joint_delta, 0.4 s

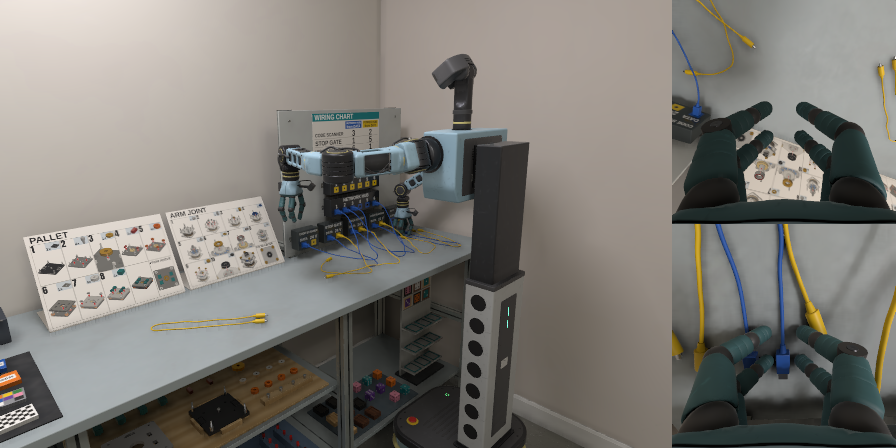R joints 76 32 -117 51 104 -58 -72, 553 -306 16, -3 0 -100, 2 100 0, 25, tips 19 -20 131, 19 20 131, -19 20 131, -19 -20 131. L joints 72 83 -70 99 88 -92 -50, 436 454 255, 1 0 -100, -42 91 0, 24, tips 18 20 131, 19 -20 131, -19 -20 131, -19 20 131. Torso joints 835. Base. Camera -815 1367 626, 72 -65 -25, -67 -74 -2

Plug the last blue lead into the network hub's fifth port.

R497497501496500501499488t500507500i500493500m500493500r500507500 L500499500500500500500501t500500500i500499500m500500499r500501500 B500500500
